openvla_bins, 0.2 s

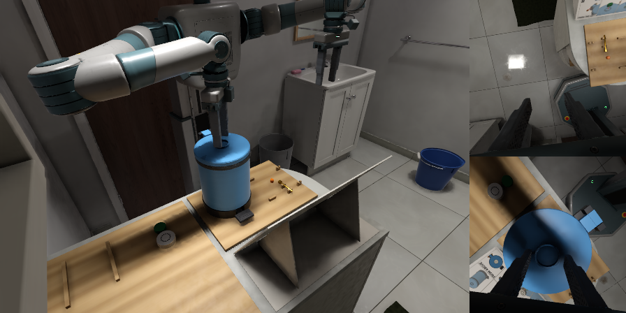R -42 -58 770, 5 83 56, 26 -55 79, 59. L 344 -290 950, 5 83 55, -84 33 -42, 60. Base. Camera 655, -5 -83 -56

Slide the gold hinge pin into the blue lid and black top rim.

142 116 128 128 171 176 116 128 128 128 128 128 128 119 128 128 128
